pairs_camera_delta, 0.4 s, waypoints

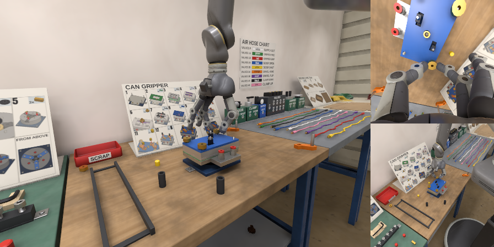R 110 10 576, 4 97 23, -79 -11 60, 18, tips 0 -22 176, 30 95 176, 0 20 178, -30 95 177. Base. Camera 241, -6 -97 -22

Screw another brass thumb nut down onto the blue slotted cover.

position x=-9 y=-2 z=+11 rotation rx=+0.0 ry=+0.1 rz=-0.3 grip=+9 thumb thumb_x=+0 thumb_y=-5 thumb_z=+0 index index_x=+0 index_y=+0 index_z=+0 middle middle_x=+0 middle_y=+5 middle_z=+0 ring ring_x=+0 ring_y=+0 ring_z=+0 | base forward=+0 left=+0 turn_left=+0.0
